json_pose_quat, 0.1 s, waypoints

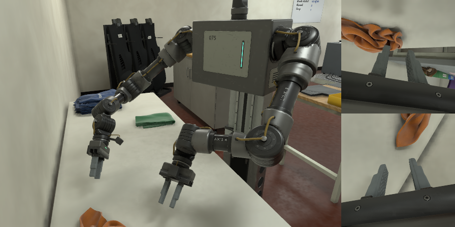R 646 -210 898, 54 47 -70, 52 46 72, 40. L 546 88 890, 74 22 -64, -29 96 0, 30. Base. Camera 960 555 1446, -64 -68 -36, -72 69 -2
{"right": {"position": [0.646, -0.210, 0.898], "rotation": [0.161, 0.382, 0.838, 0.355], "gripper": 0.040}, "left": {"position": [0.546, 0.088, 0.890], "rotation": [0.420, -0.133, 0.895, 0.063], "gripper": 0.030}, "base": [0.000, 0.000, 0.000]}

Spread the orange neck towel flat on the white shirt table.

{"right": {"position": [0.660, -0.195, 0.888], "rotation": [0.163, 0.383, 0.837, 0.355]}, "left": {"position": [0.556, 0.092, 0.880], "rotation": [0.420, -0.140, 0.895, 0.060]}, "base": [0.001, 0.000, 0.000]}
